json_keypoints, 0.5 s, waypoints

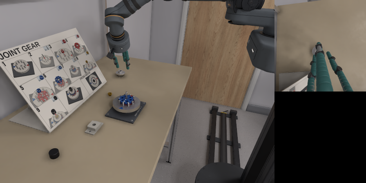R 716 -23 77, 11 -49 -87, -79 -57 22, 50. Base. Camera 298 858 464, 31 -81 -50, -93 -37 2
{"arm": {"points": [703.1, 35.9, 181.0, 743.4, -3.1, 69.4, 688.5, -42.7, 85.0]}, "base": [0.0, 0.0, 0.000]}

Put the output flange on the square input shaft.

{"arm": {"points": [735.1, -24.6, 170.8, 760.4, 0.2, 51.0, 714.5, -52.1, 50.7]}}
